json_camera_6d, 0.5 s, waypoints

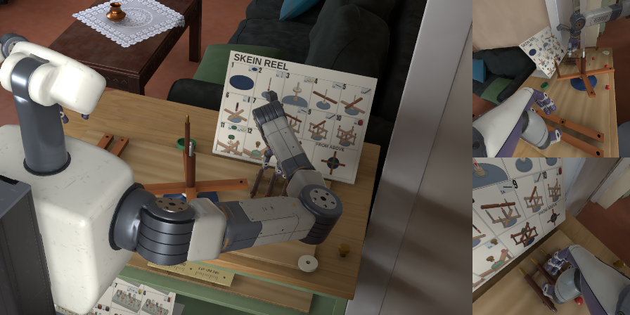R 98 28 1745, -41 55 73, 91 26 31, 23, tips 15 28 124, 23 66 125, 6 65 125, -10 40 66, -21 39 60. L -413 -106 1657, 11 92 37, -88 26 -40, 35, tips 15 -22 124, 24 -72 125, 6 -72 126, -10 -40 66, -21 -39 60. Base. Camera 1928, 6 -77 -64
{"right": {"position": [0.098, 0.028, 1.745], "rotation": [0.017, -0.791, 0.612, 0.913, 0.262, 0.312], "gripper": 0.023, "thumb": [0.015, 0.028, 0.124], "index": [0.023, 0.066, 0.125], "middle": [0.006, 0.065, 0.125], "ring": [-0.010, 0.040, 0.066], "little": [-0.021, 0.039, 0.060]}, "left": {"position": [-0.413, -0.106, 1.657], "rotation": [0.461, 0.279, -0.842, -0.881, 0.260, -0.396], "gripper": 0.035, "thumb": [0.015, -0.022, 0.124], "index": [0.024, -0.072, 0.125], "middle": [0.006, -0.072, 0.126], "ring": [-0.010, -0.040, 0.066], "little": [-0.021, -0.039, 0.060]}, "base": [0.000, 0.000, 0.000]}

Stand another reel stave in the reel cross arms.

{"right": {"position": [0.139, 0.046, 1.742], "rotation": [0.257, -0.606, 0.753, 0.949, 0.305, -0.079], "gripper": 0.023, "thumb": [0.015, 0.028, 0.124], "index": [0.023, 0.066, 0.125], "middle": [0.006, 0.065, 0.125], "ring": [-0.010, 0.040, 0.066], "little": [-0.021, 0.039, 0.059]}, "left": {"position": [-0.413, -0.106, 1.657], "rotation": [0.461, 0.279, -0.843, -0.881, 0.261, -0.396], "gripper": 0.035, "thumb": [0.015, -0.022, 0.124], "index": [0.024, -0.072, 0.125], "middle": [0.006, -0.072, 0.125], "ring": [-0.010, -0.040, 0.065], "little": [-0.021, -0.039, 0.060]}, "base": [0.000, 0.000, 0.000]}
